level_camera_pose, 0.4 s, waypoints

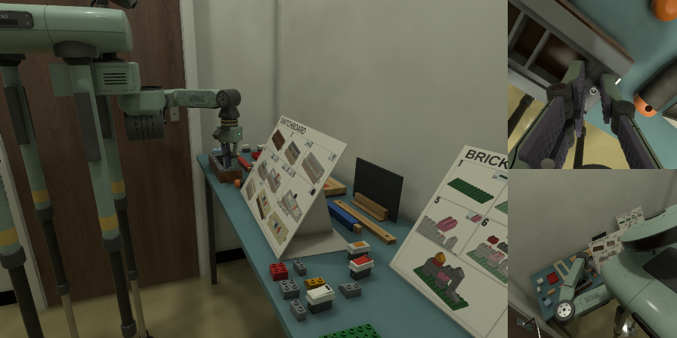R -91 357 1124, 0 100 0, 82 0 -57, 14. Base. Camera 1184, 0 32 95, 100 1 0
R477589531500600500582500443014 B500500500

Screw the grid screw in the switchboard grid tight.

R476590531500600500597500523014
